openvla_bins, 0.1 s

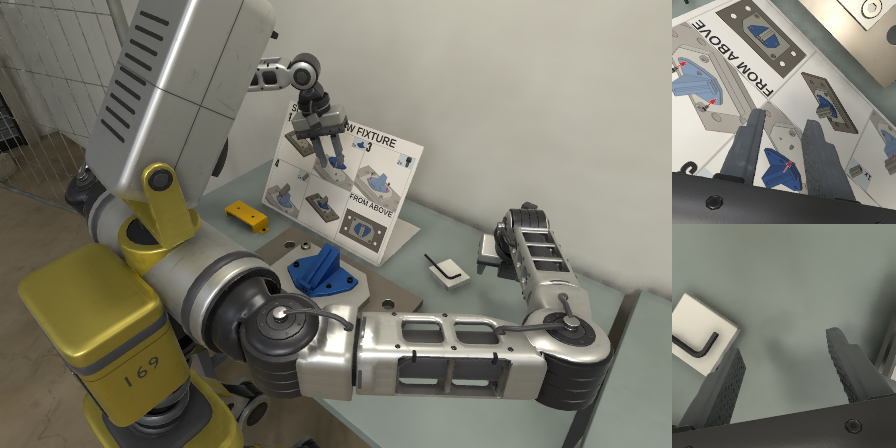R 345 101 876, 14 46 88, 96 17 -24, 65. L -10 -148 965, 26 78 57, -94 8 33, 30. Base. Camera 713, -1 -78 -63

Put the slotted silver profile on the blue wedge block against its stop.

144 134 117 132 148 142 152 128 128 128 128 128 128 70 128 128 128
